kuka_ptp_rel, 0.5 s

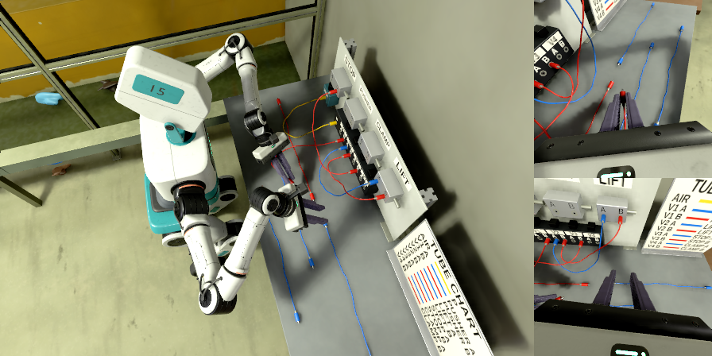R joints 149 80 -107 122 -90 90 45, 447 -371 1072, 67 -5 -74, -8 -100 0, 33. L joints 114 12 -97 111 -98 48 50, 402 -163 944, 31 -59 -74, -86 -50 4, 13. Torso joints 229. Base. Camera 226 -708 2109, 8 44 -90, 97 -24 -3

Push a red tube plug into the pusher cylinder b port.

R: PTP_REL {A1 -0.36, A2 0.25, A3 -0.18, A4 2.16, A5 -2.07, A6 1.17, A7 4.42}
L: PTP_REL {A1 1.10, A2 0.52, A3 0.53, A4 -0.55, A5 0.51, A6 1.68, A7 2.06}
L: GRIP(0.0)
